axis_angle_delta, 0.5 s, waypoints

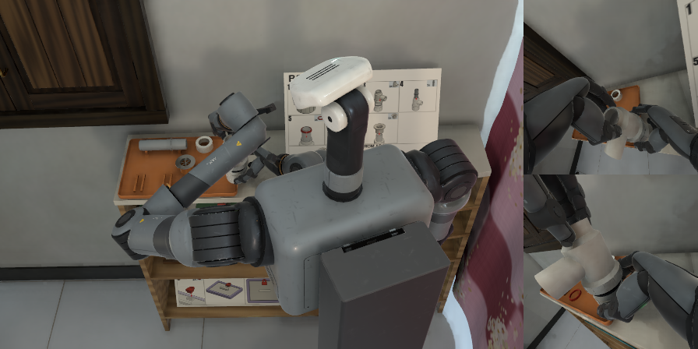R 547 75 64, 15 82 -55, 98 -18 1, 52, tips 17 14 124, 27 81 124, 6 82 124, -14 43 57. L 547 77 190, -1 -2 -100, -99 -17 1, 32, tips 16 -23 123, 26 -71 125, 6 -71 125, -14 -43 56. Base. Camera -551 308 1325, 63 -18 -75, -33 -94 -6

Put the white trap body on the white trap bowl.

right gripper: 3.7; thumb: 0.3 3.5 -0.9; index: 0.0 -1.6 -0.3; middle: -0.1 -2.2 -0.7; ring: 0.0 0.0 0.0
left position: 0.2 -0.1 -0.5; rotation: 0.94 -0.34 0.01 3.0; gripper: 1.7; thumb: 0.4 -2.9 -0.9; index: -0.1 1.7 -0.5; middle: 0.0 1.6 -0.6; ring: 0.0 0.1 0.0
base: 0.0 0.0 0.0
